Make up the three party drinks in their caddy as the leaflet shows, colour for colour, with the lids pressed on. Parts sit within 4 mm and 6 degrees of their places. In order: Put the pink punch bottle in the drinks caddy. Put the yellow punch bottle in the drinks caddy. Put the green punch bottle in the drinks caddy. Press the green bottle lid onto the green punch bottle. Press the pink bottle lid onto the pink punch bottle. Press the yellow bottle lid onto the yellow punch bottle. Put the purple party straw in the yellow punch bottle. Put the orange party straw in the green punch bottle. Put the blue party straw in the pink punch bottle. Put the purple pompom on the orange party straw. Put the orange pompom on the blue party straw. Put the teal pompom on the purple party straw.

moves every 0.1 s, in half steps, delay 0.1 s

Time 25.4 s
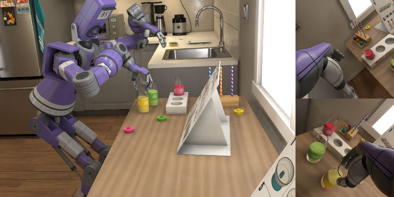C517 R486616655500600501600500507033t515521625i524569625m506568625r490540565e431591588 L503574728501600500404501528096t515512623i521394624m504394625r487393622e481572794

Ri499490498m500491497r500500497
Rr500500497
Ri498489498
Rr500500497
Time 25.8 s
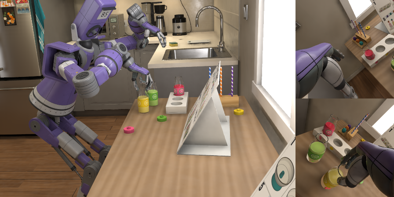C517 R486616655500600501600500507031t515522624i524569625m506568625r490541561e431591588 L503574728501600500404501528096t515512623i521394624m504394625r487393622e481572794

R500498500
R500492500t502518496r500501497
R500484500
R500474500t502520495i499489497r500501498
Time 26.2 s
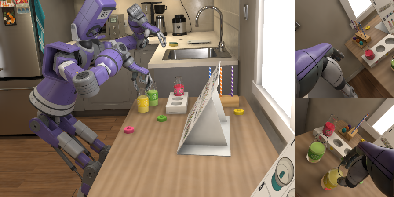C517 R486615655500600501600500507031t515522624i524568626m506568625r490541558e431591588 L503574728501600500404501528096t515512623i521394624m504394625r487393622e481572794

R501464502500498500500t502523494i499488496m499490496r500501499
R504452500t502525493i498486496m499488496r500501499
R506448500t503526492m500488495r500501499
R506450500
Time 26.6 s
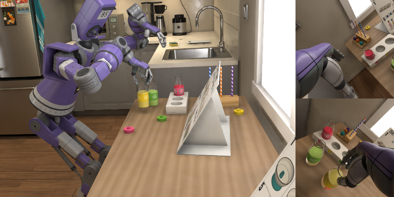C517 R487606655500600501600500508031t515522624i524568626m506567625r490543556e433586589 L503574728501600500404501528096t515512623i521394624m504394625r487393622e481572794

R510460505
R518470508
R530480512
R537490513
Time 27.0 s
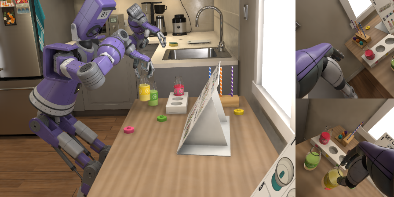C517 R490600656500600501600500508031t516522624i524568626m506568625r490543556e438583591 L503574728501600500404501528096t515512623i521394624m504394625r487393622e481572794

R544496515499500498500
R546500514
R545500517
R546498519
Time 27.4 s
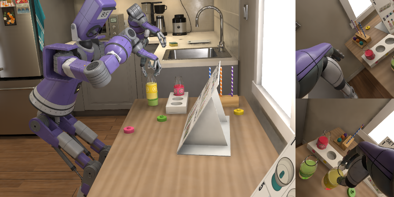C517 R499600659500600500600500508031t516522624i524568626m506568625r490543556e442583595 L503574728501600500404501528096t515512623i521394624m504394625r487393622e481572794

R546498519
R547498516
R549498515
R550498517
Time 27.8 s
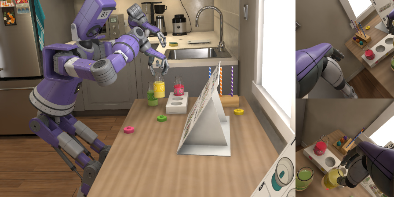C517 R508600663500600500600500508031t516522624i524568626m506568625r490543556e448582600 L503574728501600500404501528096t515512623i521394624m504394625r487393622e481572794

R550498517
R548498518
R548498518
R546498519
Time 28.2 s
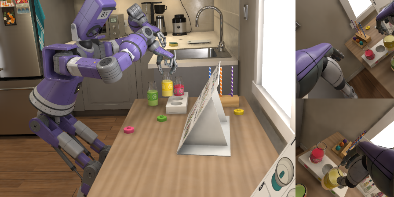C517 R519600666500600500600500508031t516522624i524568626m506568625r490543556e454581607 L503574728501600500404501528096t515512623i521394624m504394625r487393622e481572794

R544500519
R541504518
R536510514
R523518510
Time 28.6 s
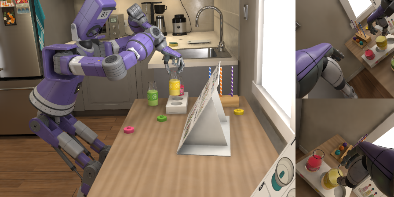C517 R529601670500600500600500508031t516522624i524568626m506568625r490543556e459580615 L503574728501600500404501528096t515512623i521394624m504394625r487393622e481572794

R513520506
R507514502
R504508500t501526493
hold
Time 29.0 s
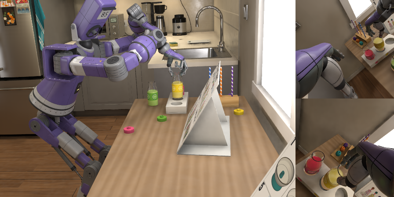C517 R531604671500600500600500508031t516522624i524568626m506568625r490543556e460582615 L503574728501600500404501528096t515512623i521394624m504394625r487393622e481572794

hold
hold
hold
R499502498
